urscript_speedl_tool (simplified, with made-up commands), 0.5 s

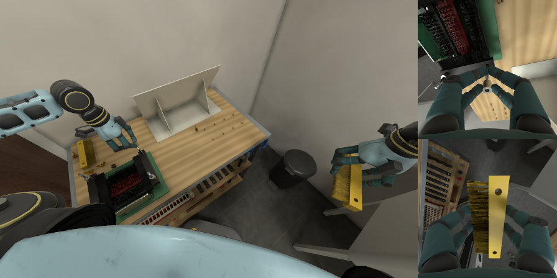R 399 379 155, 0 100 0, 85 0 -53, 50, tips 18 -33 131, 19 33 131, -19 33 131, -19 -33 131. L -299 434 288, 15 99 3, -33 2 95, 0, tips 19 8 128, 19 -6 127, -19 -14 130, -19 14 130. Base. Head 11 54. Camera 611, 0 81 58, 100 0 0

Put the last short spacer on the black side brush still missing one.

right: speedl(in_tool([0.000, 0.000, 0.000, 0.00, 0.00, 0.00]), a=5)
right: rq_move(174)
right: set_thumb([0.000, 0.000, 0.000])
right: set_index([0.000, 0.000, 0.000])
right: set_middle([0.000, 0.000, 0.000])
right: set_ring([0.000, 0.000, 0.000])
left: speedl(in_tool([0.005, 0.000, 0.024, 0.00, 0.00, 0.00]), a=5)
left: rq_move(255)
left: set_thumb([0.000, 0.000, 0.000])
left: set_index([0.000, 0.000, 0.000])
left: set_middle([0.000, 0.000, 0.000])
left: set_ring([0.000, 0.000, 0.000])
set_base([0.000, 0.000, 0.000])
set_head([0.00, 0.00])
